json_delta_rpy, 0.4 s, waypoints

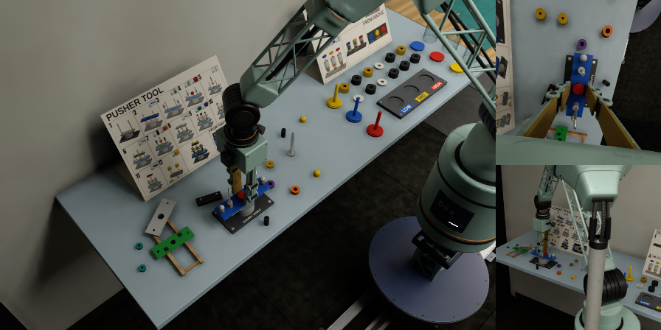R 652 -420 86, 0 0 -100, 0 100 0, 43. Base. Camera 1187 209 1197, -42 -48 -77, -75 66 0

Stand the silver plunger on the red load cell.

{"arm": {"position": {"x": -8.3, "y": -3.2, "z": 75.0}}, "base": {"forward": 0.1, "left": 0.0, "turn_left": 0.0}}
